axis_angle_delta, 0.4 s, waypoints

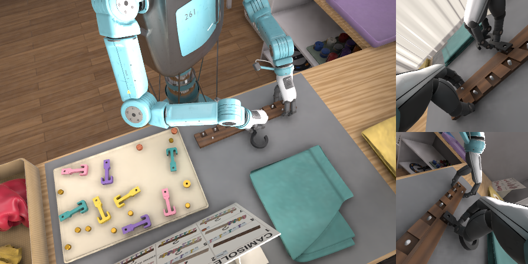R 466 -111 29, 3 2 -100, 50 87 3, 0, tips 16 38 122, 17 58 124, 7 45 63. L 487 43 17, 0 0 -100, -88 47 0, 50, tips 16 -15 124, 21 -79 125, 4 -80 125. Base. Camera 651 -587 880, -34 35 -87, 77 63 -5

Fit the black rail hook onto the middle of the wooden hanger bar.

right position: -0.1 0.1 -0.8; thumb: 0.4 2.6 -1.2; index: 0.4 -2.5 -1.3; middle: 0.0 -0.1 0.1
left position: 0.0 0.0 0.0; rotation: 0.06 0.37 -0.93 0.2; gripper: 3.5; thumb: 0.1 -3.4 -0.9; index: 0.0 2.4 -0.5; middle: 0.0 1.2 -0.2
